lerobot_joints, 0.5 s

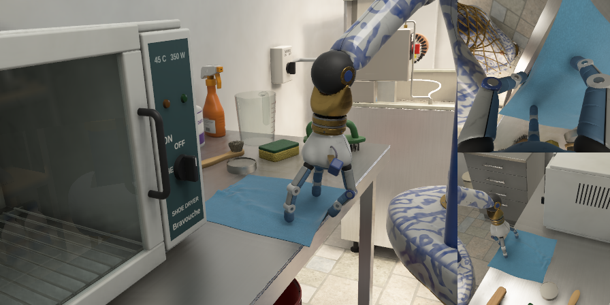R joints -75 11 26 116 -12 51 63, 20 390 15, 6 6 -100, 71 69 8, 95, tips 0 -21 147, 63 36 147, -63 36 147. Torso joints 405. Camera -704 714 374, 93 -20 -30, -23 -97 -7
{"j1.pos": -75.2, "j2.pos": 11.5, "j3.pos": 25.7, "j4.pos": 116.2, "j5.pos": -11.5, "j6.pos": 51.2, "j7.pos": 63.2, "grip.pos": 67, "thumb_x.pos": 0.0, "thumb_y.pos": -21.0, "thumb_z.pos": 146.7, "index_x.pos": 63.0, "index_y.pos": 36.1, "index_z.pos": 146.9, "middle_x.pos": -62.5, "middle_y.pos": 36.2, "middle_z.pos": 146.8, "t1.pos": 405.2}

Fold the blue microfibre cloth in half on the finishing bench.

{"j1.pos": -77.3, "j2.pos": 12.4, "j3.pos": 21.6, "j4.pos": 113.9, "j5.pos": -7.8, "j6.pos": 53.4, "j7.pos": 58.7, "grip.pos": 67, "thumb_x.pos": 0.0, "thumb_y.pos": -21.2, "thumb_z.pos": 146.7, "index_x.pos": 62.8, "index_y.pos": 35.7, "index_z.pos": 146.7, "middle_x.pos": -62.7, "middle_y.pos": 36.2, "middle_z.pos": 147.0, "t1.pos": 404.8}
